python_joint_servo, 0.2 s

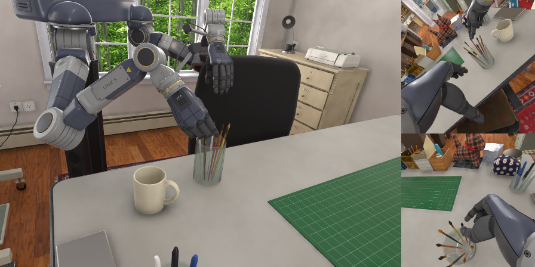R joints 59 57 -53 103 38 -85 85, 573 -311 191, 45 49 -74, 60 -79 -15, 5, tips 15 32 124, 16 61 125, 6 44 75, -10 40 66, -21 39 60. L joints 10 76 -49 86 66 -90 6, 498 -52 235, -1 -3 -100, -55 84 -2, 96, tips 15 12 123, 21 -106 124, 4 -106 125, -13 -107 122, -28 -104 102. Torso joints 529. Camera 696 -901 478, -23 87 -45, 95 30 9
right.servo_j([1.029, 0.991, -0.920, 1.805, 0.663, -1.492, 1.486])
right.gripper.move(0.005)
right.move_thumb(0.015, 0.032, 0.124)
right.move_index(0.016, 0.061, 0.125)
right.move_middle(0.006, 0.044, 0.075)
right.move_ring(-0.010, 0.040, 0.066)
right.move_little(-0.021, 0.039, 0.060)
left.servo_j([0.171, 1.325, -0.853, 1.502, 1.148, -1.570, 0.104])
left.gripper.move(0.096)
left.move_thumb(0.015, 0.012, 0.123)
left.move_index(0.021, -0.106, 0.124)
left.move_middle(0.004, -0.106, 0.125)
left.move_ring(-0.013, -0.107, 0.122)
left.move_little(-0.028, -0.104, 0.102)
torso.move(0.529)

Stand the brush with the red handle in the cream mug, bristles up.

right.servo_j([1.025, 0.954, -0.943, 1.804, 0.625, -1.463, 1.488])
right.move_index(0.015, 0.061, 0.125)
right.move_middle(0.006, 0.044, 0.074)
right.move_ring(-0.010, 0.040, 0.065)
right.move_little(-0.020, 0.039, 0.060)
